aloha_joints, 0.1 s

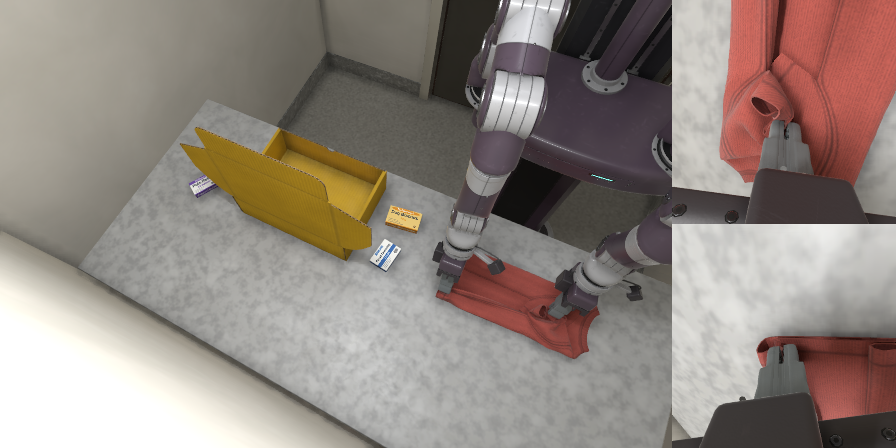R joints -12 23 68 84 1 -18 100, 427 -114 28, 40 8 -91, -92 0 -40, 2. L joints -12 54 10 132 0 -36 -78, 372 125 37, 32 -7 -94, -95 -2 -32, 2. Torso joints 805. Base. Camera 761 -132 1047, -32 -26 -91, -47 88 -8
[-0.202, 0.950, 0.171, 2.309, -0.002, -0.624, -1.355, 0.03, -0.204, 0.398, 1.182, 1.458, 0.011, -0.314, 1.748, 0.02, 0.805, 0.000, 0.000, 0.000]

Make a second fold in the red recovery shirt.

[-0.209, 0.970, 0.186, 2.302, 0.002, -0.664, -1.352, 0.06, -0.209, 0.400, 1.192, 1.458, 0.028, -0.339, 1.737, 0.00, 0.805, 0.000, 0.000, 0.000]
